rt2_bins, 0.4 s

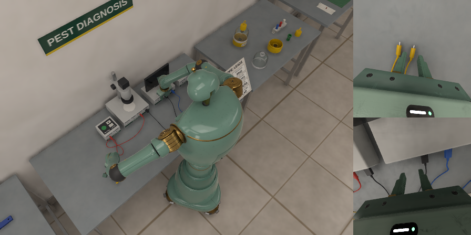R 514 -122 97, 11 0 -99, 0 -100 0, 34. L 294 520 40, -3 21 -98, 99 11 0, 29. Base. Camera -466 666 1854, 38 -36 -85, -68 -73 0

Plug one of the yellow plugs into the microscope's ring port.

0 128 128 128 128 128 128 176 128 132 110 128 129 130 255 128 128 128
